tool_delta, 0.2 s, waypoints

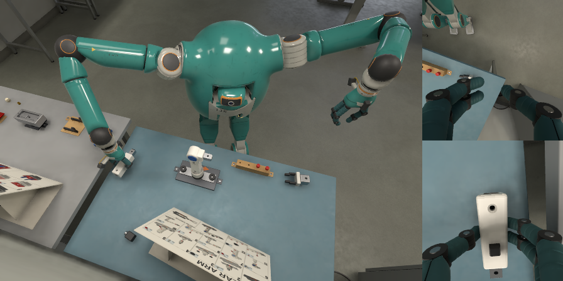R -407 917 440, 0 100 -1, -91 0 42, 29, tips 0 -22 144, 12 24 146, -12 24 146. L 469 666 493, 1 100 -1, 100 -1 3, 25, tips 0 21 145, 12 -20 146, -12 -20 146. Base. Camera 967, -1 85 52, 100 1 0

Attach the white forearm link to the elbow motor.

R499501483500501499486t500529486i500474490m500475490 L500500500500500500501t500502500i500500500m500500500 B500500500
